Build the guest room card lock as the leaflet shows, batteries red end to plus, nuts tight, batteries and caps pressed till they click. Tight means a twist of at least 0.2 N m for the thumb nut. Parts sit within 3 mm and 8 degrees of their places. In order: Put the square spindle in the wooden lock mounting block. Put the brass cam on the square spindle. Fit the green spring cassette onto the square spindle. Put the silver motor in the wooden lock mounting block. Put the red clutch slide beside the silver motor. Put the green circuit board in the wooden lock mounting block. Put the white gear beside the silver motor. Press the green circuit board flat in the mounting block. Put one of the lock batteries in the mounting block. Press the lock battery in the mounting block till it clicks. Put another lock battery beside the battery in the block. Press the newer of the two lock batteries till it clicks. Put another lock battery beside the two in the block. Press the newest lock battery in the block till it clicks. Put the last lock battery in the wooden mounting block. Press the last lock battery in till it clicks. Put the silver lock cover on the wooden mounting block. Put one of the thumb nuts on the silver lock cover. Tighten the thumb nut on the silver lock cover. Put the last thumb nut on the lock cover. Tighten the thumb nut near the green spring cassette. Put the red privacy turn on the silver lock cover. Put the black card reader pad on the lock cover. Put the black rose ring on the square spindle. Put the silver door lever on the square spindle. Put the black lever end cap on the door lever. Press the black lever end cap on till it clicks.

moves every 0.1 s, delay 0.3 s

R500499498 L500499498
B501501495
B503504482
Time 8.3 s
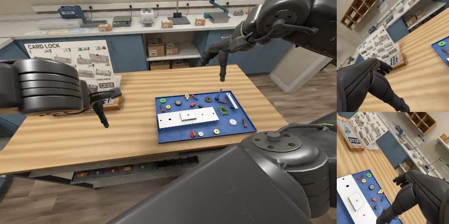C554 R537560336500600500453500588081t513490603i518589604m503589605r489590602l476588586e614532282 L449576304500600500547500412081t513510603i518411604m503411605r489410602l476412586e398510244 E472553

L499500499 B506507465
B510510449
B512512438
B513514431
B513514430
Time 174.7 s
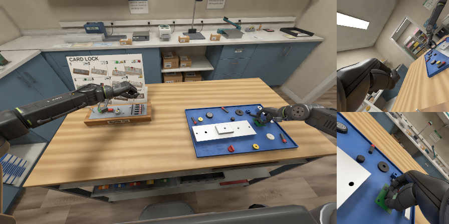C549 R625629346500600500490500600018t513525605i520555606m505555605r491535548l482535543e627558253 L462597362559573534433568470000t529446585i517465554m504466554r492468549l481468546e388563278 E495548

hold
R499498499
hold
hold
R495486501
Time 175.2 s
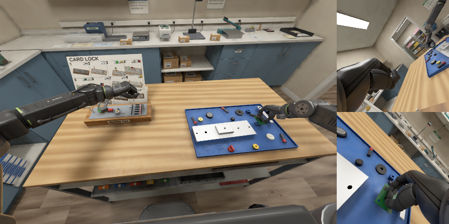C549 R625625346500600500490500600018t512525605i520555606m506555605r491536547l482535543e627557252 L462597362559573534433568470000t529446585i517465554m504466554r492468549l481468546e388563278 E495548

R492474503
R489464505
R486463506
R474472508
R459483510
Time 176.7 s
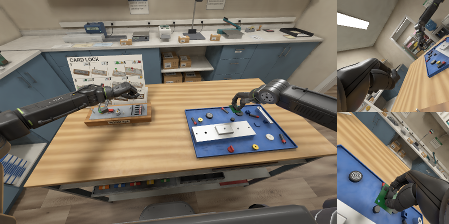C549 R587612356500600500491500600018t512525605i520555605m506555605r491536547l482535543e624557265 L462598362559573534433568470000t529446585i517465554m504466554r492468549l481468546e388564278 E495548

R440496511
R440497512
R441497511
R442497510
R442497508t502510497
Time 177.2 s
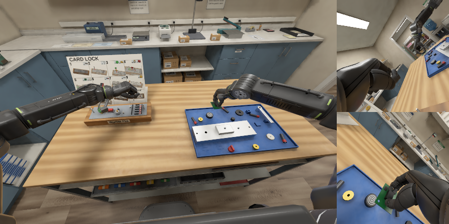C549 R562610361500600500491500600018t512525605i520555605m506555605r491536547l482535543e616556280 L462597362559573534433568470000t529446585i517465554m504466554r492468549l481468546e388563277 E495548

R443497508e462499535
R442497508e460500533
R444497509e459498531
R449497509
R456497509
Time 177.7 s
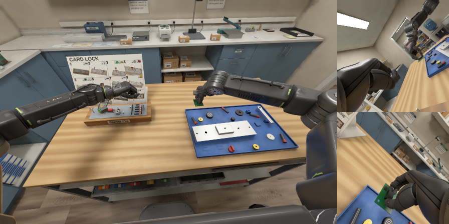C549 R541610365500600500491500600018t512525604i520555605m506555605r491536547l482535543e603556295 L462597362559573534433568470000t529446585i517465554m504466554r492468549l481468546e388563277 E495548

R465497507
R473498504
R482499501
R488499500
hold
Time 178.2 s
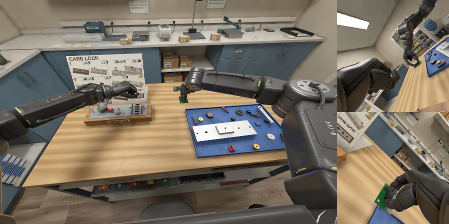C549 R520608369500600500491500600018t513525604i520555606m506555605r491536547l482535543e588555305 L462596362559573534433568470000t529446585i517465554m504466554r492468549l481468546e388563277 E495548

hold
hold
hold
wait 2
R502500499
hold
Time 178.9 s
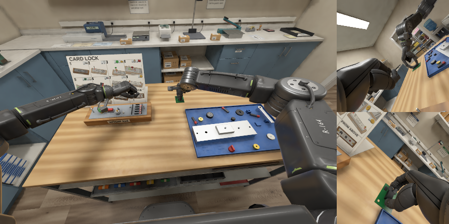C549 R516608370500600500491500600018t513525604i520555606m506555605r491536547l482535543e584556307 L462596362559573534433568470000t529446585i517465554m504466554r492468549l481468546e388563277 E495548

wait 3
B500502500
B500510500
B500520501
B500531501
B500541501
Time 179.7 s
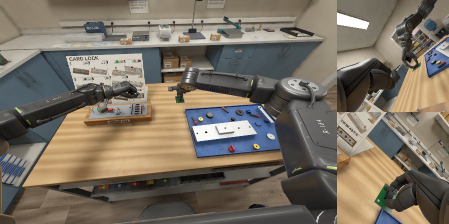C549 R516608370500600500491500600018t513525604i520555606m506555605r491536547l482535543e584556307 L462596362559573534433568470000t529446585i517465554m504466554r492468549l481468546e388563277 E495548

B500550501
B500557502
B500561502
Rt500510497i500494498 B499564502
B499566502
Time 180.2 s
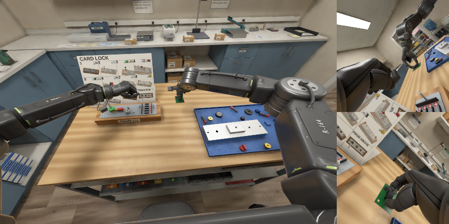C549 R516608370499600500491500600018t513525604i520555606m506555605r491536547l482535543e580556307 L461596362559573534433568470000t529446585i517465554m504466554r492468549l481468546e384563277 E495548

B500565503
B500562503
B500557502
B500551501
B500542501
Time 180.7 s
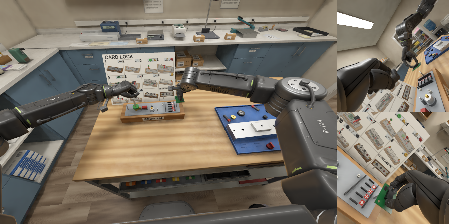C549 R516608370500600500491500600018t512524604i520554605m506555605r491536547l482535543e584556307 L462596362559573534433568470000t529446585i517465554m504466554r492468549l481468546e388563277 E495548

B500533501
B500522501
B500511501
hold
hold
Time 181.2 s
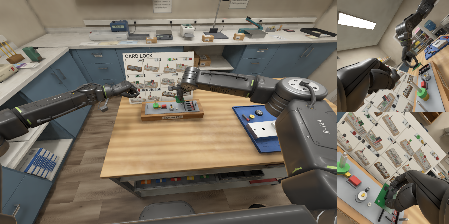C549 R517608370500600500491500600018t512524604i520554605m506555605r491536547l482535543e586556307 L463596362560573534433568470000t529446585i517465554m504466554r492468549l481468546e390563277 E495548

Rt502511497
hold
hold
hold
hold
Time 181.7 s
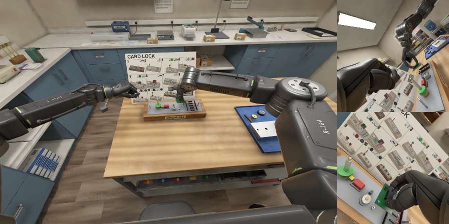C549 R516608370499600500491500600018t512524604i520554605m506555605r491536547l482535543e583556307 L462596362559573534433568470000t529446585i517465554m504466554r492468549l481468546e387563277 E495548

hold
R504503500
R506506500
R508510501500501500500
R509511500
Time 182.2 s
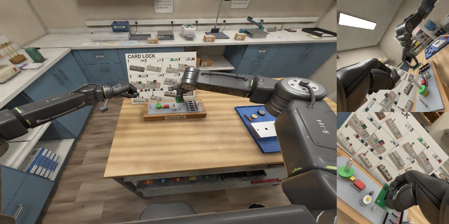C549 R516608370500600500491500600018t512524604i520554605m506555605r491536547l482535543e584556307 L462596362559573534433568470000t529446585i517465554m504466554r492468549l481468546e388563277 E495548

R509512501
R508512500500501499500
R506510501
R503508500
R501507500500500500500t503511497
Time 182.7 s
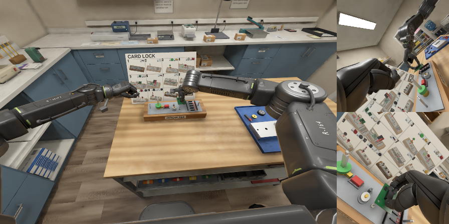C549 R519611370500600500491500600018t512524604i520554605m506555605r491536547l482535543e585558306 L462596362559573534433568470000t529446585i517465554m504466554r492468549l481468546e388563277 E495548

R501507500
R501507499
R501506499
R500504498
R500502499
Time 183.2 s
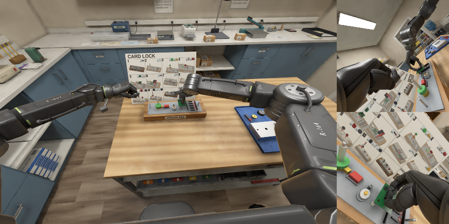C549 R520616371500600500492500600018t513524604i520554605m506555605r491536547l482535543e585560306 L462596362559573534433568470000t529446585i517465554m504466554r492468549l481468546e388563277 E495548

hold
Rt500511497
hold
hold
R501500498
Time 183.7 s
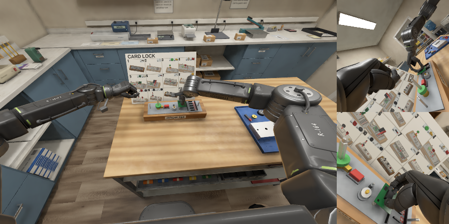C549 R520618371500600500492500600018t514524604i520555605m506555605r491536547l482535543e585561306 L462596362559573534433568470000t529446585i517465554m504466554r492468549l481468546e388563277 E495548

R501501498500499501500
R501502498
R501502498500499501500
R501502498
R501502498
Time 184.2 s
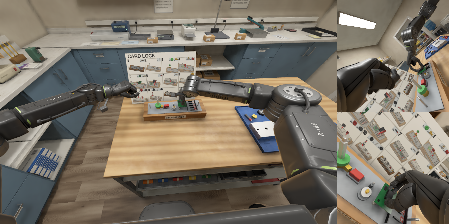C549 R520618371500600500492500600018t513524604i520554605m506555605r491536547l482535543e585561306 L462596362559573534433568470000t529446585i517465554m504466554r492468549l481468546e388563277 E495548

R501502498
R501502498
hold
hold
hold
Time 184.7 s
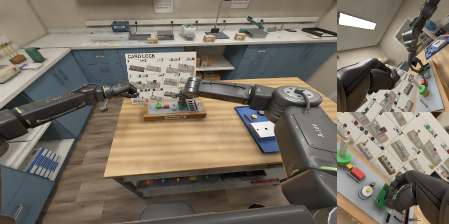C549 R520619371499600500491500600018t513524604i520554605m506555605r491536547l482535543e586561306 L462596362559573534433568470000t529446585i517465554m504466554r492468549l481468546e388563277 E495548

R500500499
R500501499500501501500
R500501499499501501500
R501501500
hold
R501500499500501500500
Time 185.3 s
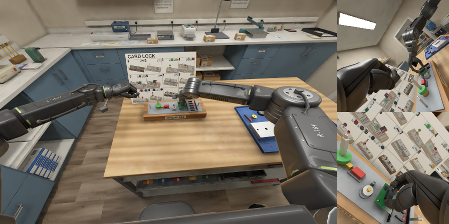C549 R520620371499600500491500600018t513524604i520554605m506555605r491536547l482535543e586562306 L462596362559573534433568470000t529446585i517465554m504466554r492468549l481468546e388563277 E495548

R500501499
hold
R500502499
hold
R500502499
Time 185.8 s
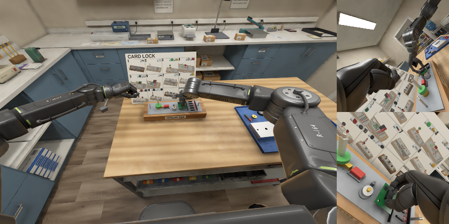C549 R520620371499600499493501600018t513524604i520554605m506555605r491536547l482535543e586562306 L462596362559573534433568470000t529446585i517465554m504466554r492468549l481468546e388563277 E495548

hold
hold
hold
hold
R501501499
